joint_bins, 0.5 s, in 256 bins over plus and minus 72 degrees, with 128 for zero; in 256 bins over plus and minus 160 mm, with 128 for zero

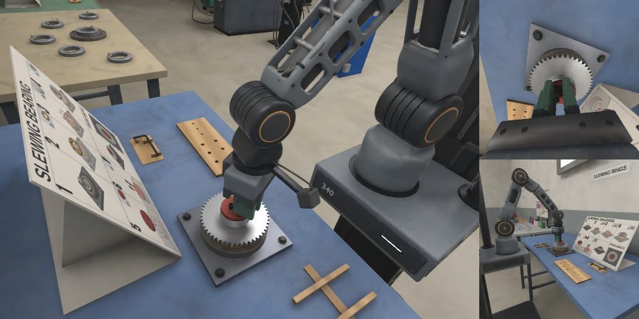R joints 7 15 124 0 41 -125, 423 -48 94, 0 0 -100, 89 46 0, 15. Torso joints 505. Base. Camera 652 214 482, -47 -61 -63, -83 55 8

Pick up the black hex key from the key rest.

131 125 125 128 134 127 49 128 128 128 128
